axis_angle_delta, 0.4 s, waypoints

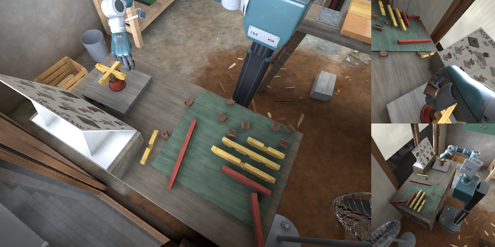R 481 -412 1046, 0 0 -100, 72 70 0, 29, tips 15 23 124, 24 68 126, 7 68 125, -10 42 56, -22 41 51. Base. Camera 862 174 1707, -38 -28 -88, -59 81 0

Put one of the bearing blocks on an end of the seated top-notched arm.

position: 5.5 -13.2 1.2; rotation: 0.00 0.00 -1.00 27.2; gripper: 1.5; thumb: 0.1 1.2 -0.3; index: -0.1 -0.6 -0.1; middle: 0.0 -0.6 -0.2; ring: 0.0 0.0 0.0; little: 0.1 -0.1 0.1
base: 0.0 0.0 0.0
